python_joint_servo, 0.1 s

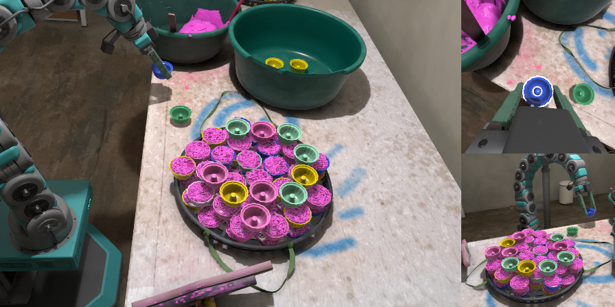R joints -37 -3 -4 22 1 25 15, 389 261 838, 44 19 -88, 40 -92 0, 57. Torso joints 180. Camera 454 -665 1475, 12 68 -72, 99 -7 10
arm.servo_j([-0.653, -0.060, -0.067, 0.376, 0.016, 0.444, 0.256])
arm.gripper.move(0.057)
torso.move(0.180)

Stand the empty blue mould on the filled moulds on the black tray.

arm.servo_j([-0.635, -0.058, -0.063, 0.371, 0.007, 0.449, 0.256])
arm.gripper.move(0.051)
